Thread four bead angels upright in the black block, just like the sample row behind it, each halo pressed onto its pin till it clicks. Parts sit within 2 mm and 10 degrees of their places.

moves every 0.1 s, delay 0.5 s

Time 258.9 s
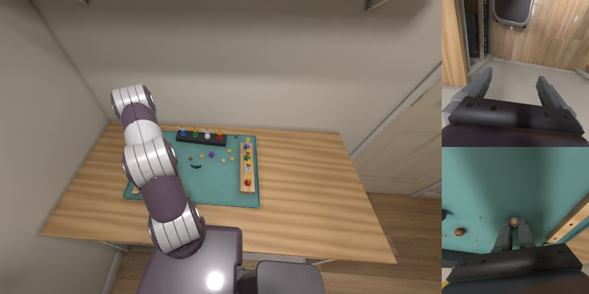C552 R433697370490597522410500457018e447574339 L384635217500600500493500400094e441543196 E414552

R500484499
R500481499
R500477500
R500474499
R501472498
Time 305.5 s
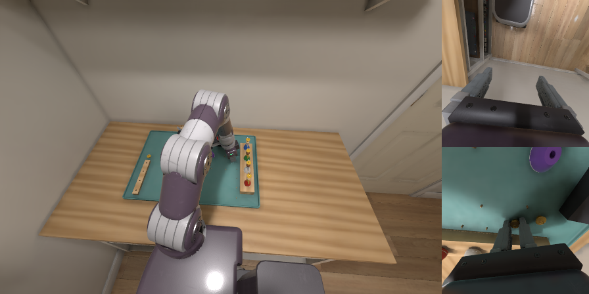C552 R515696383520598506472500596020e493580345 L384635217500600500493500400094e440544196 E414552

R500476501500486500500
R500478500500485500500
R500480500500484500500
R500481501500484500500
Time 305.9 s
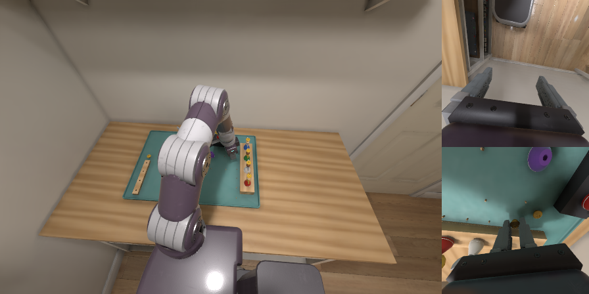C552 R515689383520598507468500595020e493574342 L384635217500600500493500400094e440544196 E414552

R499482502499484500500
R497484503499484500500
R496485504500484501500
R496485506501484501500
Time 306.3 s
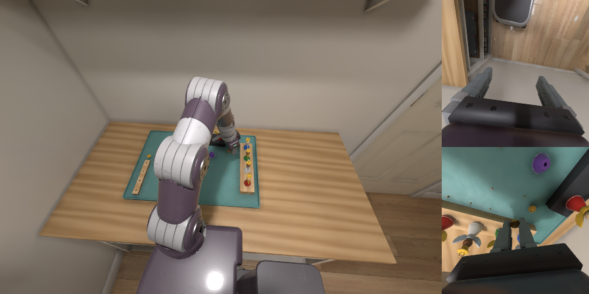C552 R515680384518598511448500585020e492566337 L384635217500600500493500400094e440544196 E414552

R496486508500484500500
R495489509500484500500
R494491511500485500500
R493492512500484500500
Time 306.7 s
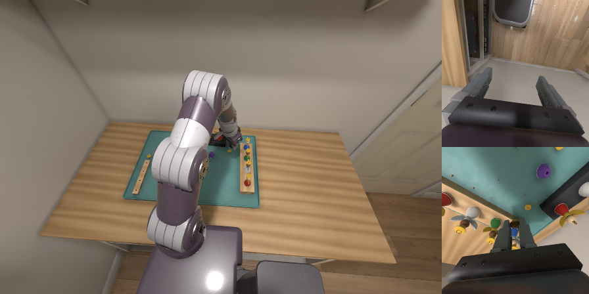C552 R514672385515598515428500570020e492561334 L384635217500600500493500400094e440544196 E414552

R492493512500484500500
R491494513501484500500
R491495514501484500500
R490496516501484500500
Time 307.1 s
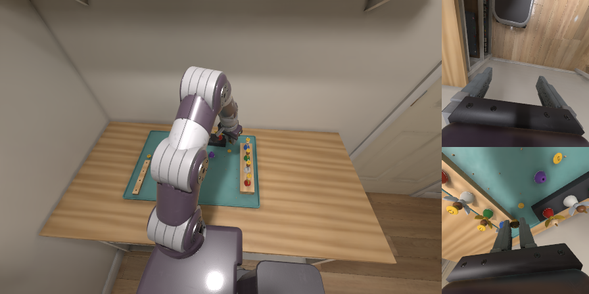C552 R512667389510598518413500550020e491560334 L384635217500600500493500400094e440544196 E414552

R489498517500485500500
R488499519500485500500
R488499521501486501500
R488500521501491501500
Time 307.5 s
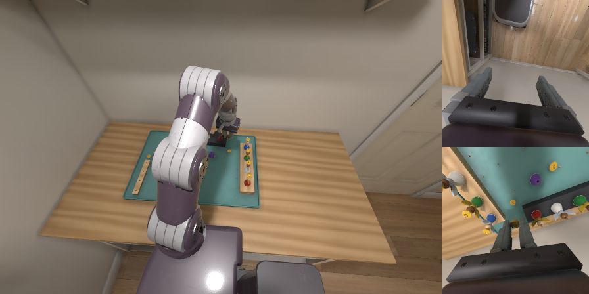C552 R508664395505598520404500527020e491561335 L384635217500600500493500400094e440544196 E414552

R489501520
R491504517
R493508512
R496510507
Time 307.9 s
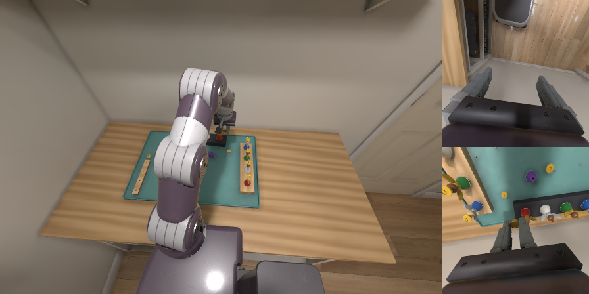C552 R503664404501598521400500503020e489565340 L384635217500600500493500400094e440544196 E414552

R498510502
R499508499
R500505498
R500502498
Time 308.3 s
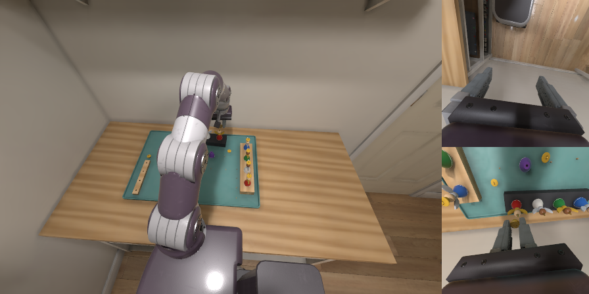C552 R499666412499598521400499498020e488570345 L384635217500600500493500400094e440544196 E414552

R500500499
hold
hold
hold
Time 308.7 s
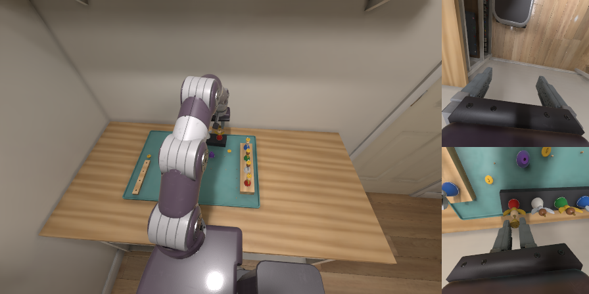C552 R498670413499598521400499498020e488573346 L384635217500600500493500400094e440544196 E414552

R500499499
R500500499
hold
R500500499
R500501499
R500502499
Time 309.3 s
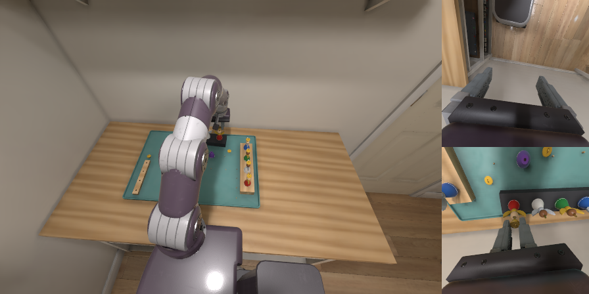C552 R498671413499598521400499498020e488573346 L384635217500600500493500400094e440544196 E414552

R500501499
R500501499
R500501499
R500501499
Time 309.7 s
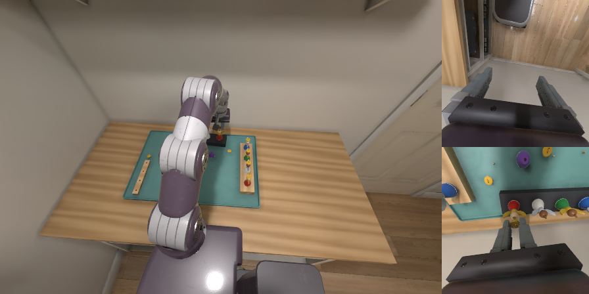C552 R498671413499598521400499498020e488573347 L384635217500600500493500400094e440544196 E414552

R500501499
R500501499
R500502499
R500502499
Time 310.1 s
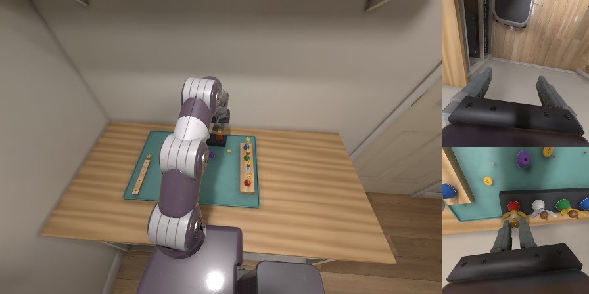C552 R498672413499598521400499498020e488574347 L384635217500600500493500400094e440544196 E414552

R500501499
R500501499
hold
R500502499
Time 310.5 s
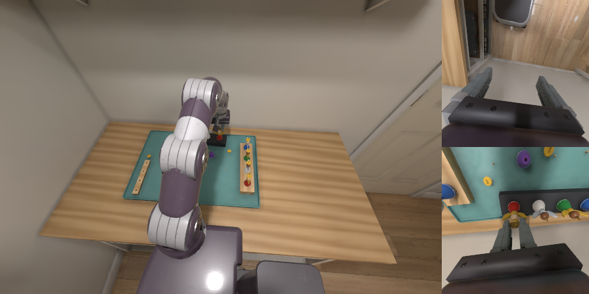C552 R498673413499598521400499498020e488575347 L384635217500600500493500400094e440544196 E414552

R500499500
hold
hold
hold
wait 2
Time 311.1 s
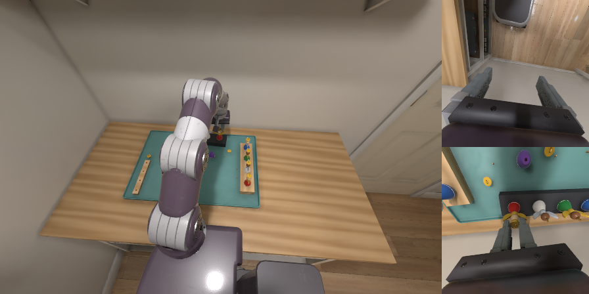C552 R498674414499598521400499498020e488575348 L384635217500600500493500400094e440544196 E414552

R500500499
hold
R500501498
R500502499
R500503499
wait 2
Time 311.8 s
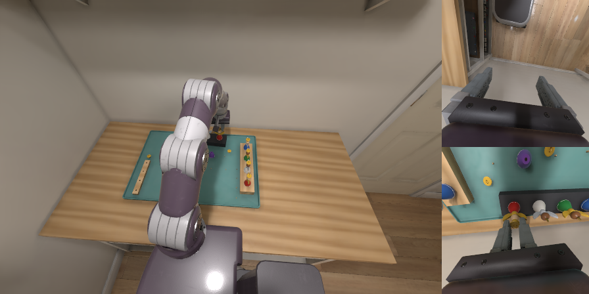C552 R498674414499598521400499498020e488575348 L384635217500600500493500400094e440544196 E414552

hold
hold
R500501498
R500500498
R500498499
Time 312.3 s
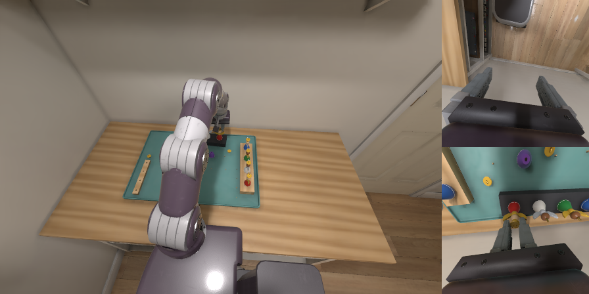C552 R498674414499598522400499498020e488575348 L384635217500600500493500400094e440544197 E414552

R500497499
hold
R500497499
hold
hold
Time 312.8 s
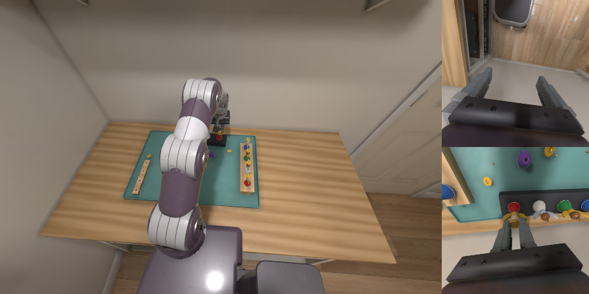C552 R498674413499598521400499498020e488575347 L384635217500600500493500400094e440544196 E414552

hold
R500500499
hold
R500501499
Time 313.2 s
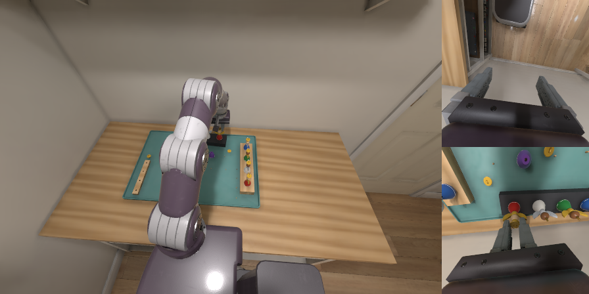C552 R498673413499598521400499498020e488574347 L384635217500600500493500400094e440544196 E414552

hold
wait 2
R500499499500500500515
R500499499500500500509
hold
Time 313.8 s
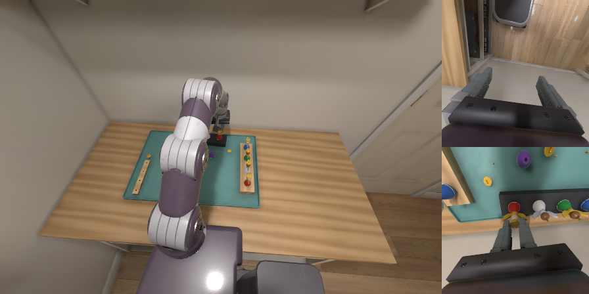C552 R498674413499598521400499498020e488575347 L384635217500600500493500400094e440544196 E414552

hold
hold
hold
R500495499
R500490499
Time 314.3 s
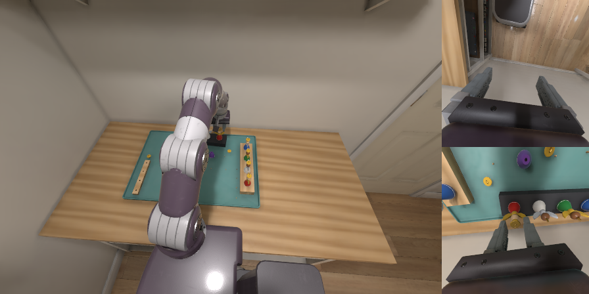C552 R498674413499598521400499498029e488575347 L384635217500600500493500400094e440544196 E414552

R500485499
R501483499500501500500
R504483495500507500500
R507485490500512500500
R509492487500515500500
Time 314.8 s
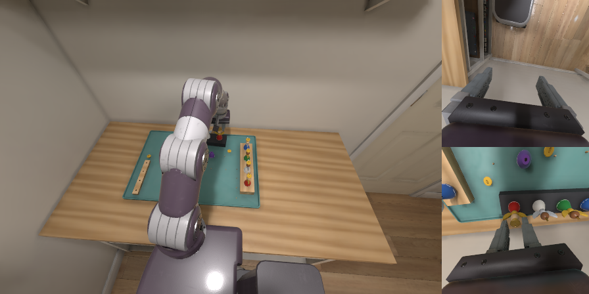C552 R498672413499598521400499498029e488574347 L384635217500600500493500400094e440544196 E414552

R510500485499516500500
R511504486499516499500
R510504487500517499500
R509505487500517500500
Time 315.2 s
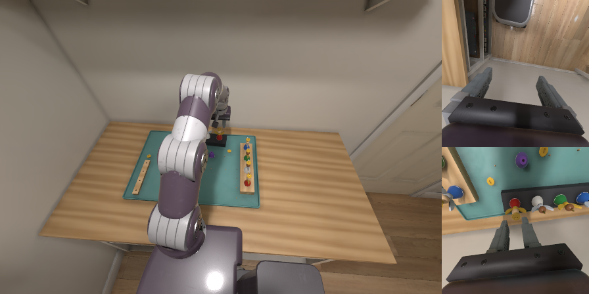C552 R500665411501598521400499508029e487569343 L384635217500600500493500400094e440544196 E414552

R509505488500516500500
R509506488499516500500
R509506488499516500500
R509508488500517500500
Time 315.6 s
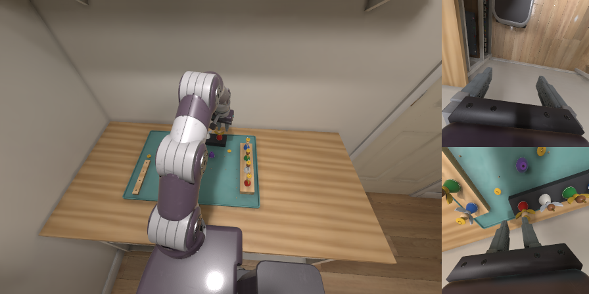C552 R504666406507598520406500533029e488566341 L384635217500600500493500400094e440544196 E414552

R508510490500517499500
R506512491500516499500
R505515492500516500500
R504519493500516500500
